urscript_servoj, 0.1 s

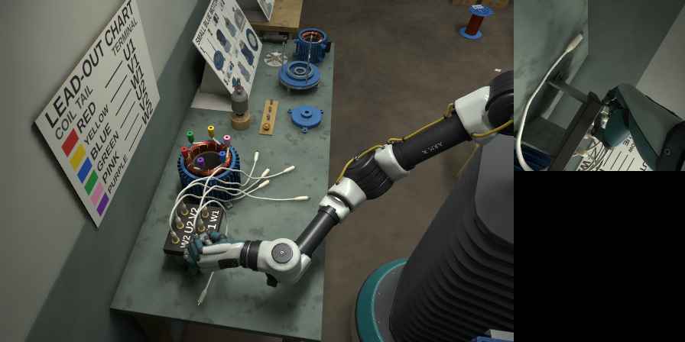R joints 11 39 67 -48 -62 12, 395 -708 116, -41 -90 -14, 91 -41 -2, 1, tips 18 34 106, 19 57 109, 7 45 62, -11 43 56, -22 42 50. Torso joints 337. Base. Camera 749 -373 911, -58 -28 -77, -44 90 0
servoj([0.1845, 0.6844, 1.1676, -0.8373, -1.0750, 0.2057])
rq_move(251)
set_thumb([0.018, 0.034, 0.106])
set_index([0.019, 0.057, 0.109])
set_middle([0.007, 0.045, 0.062])
set_ring([-0.011, 0.043, 0.056])
set_little([-0.022, 0.042, 0.050])
set_torso([0.337])
set_base([0.000, 0.000, 0.0000])

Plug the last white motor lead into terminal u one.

servoj([0.1831, 0.6863, 1.1675, -0.8362, -1.0735, 0.2053])
rq_move(228)
set_thumb([0.018, 0.026, 0.107])
set_index([0.018, 0.064, 0.108])
set_middle([0.007, 0.044, 0.065])
set_ring([-0.011, 0.043, 0.057])
set_little([-0.021, 0.041, 0.051])
set_base([0.000, 0.000, 0.0001])
